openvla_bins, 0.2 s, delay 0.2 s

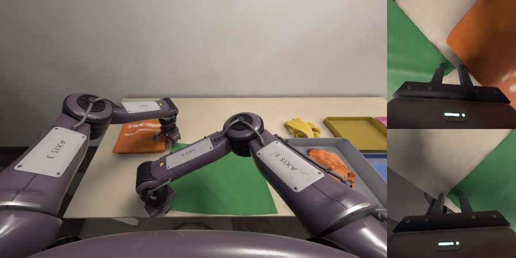R -122 332 595, -1 64 76, 70 -54 47, 36. L -122 82 803, -1 63 77, -72 -54 43, 34. Base. Head 0 50. Camera 683, 0 -64 -77

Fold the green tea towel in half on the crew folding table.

128 130 130 128 128 128 82 128 128 128 128 128 128 79 128 128 128 128 128
